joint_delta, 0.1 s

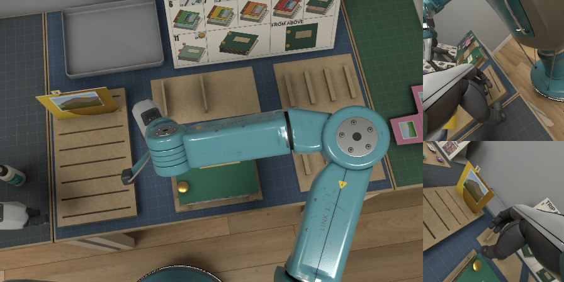R joints 120 32 -102 123 61 -71 83, 495 -59 143, 4 1 -100, 96 28 4, 43, tips 15 18 124, 24 75 125, 6 76 125. L joints 112 82 -104 134 113 -57 -45, 345 227 93, 0 0 -100, -1 100 0, 23, tips 16 -20 106, 17 -73 107, 6 -44 74. Torso joints 211. Base. Camera 199 -143 979, 29 -4 -95, -14 -99 0

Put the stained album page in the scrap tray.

R544438496453530488532499t500500500i500500500m500501500 L501505512506503493505501t500500500i500500500m500500500 T496
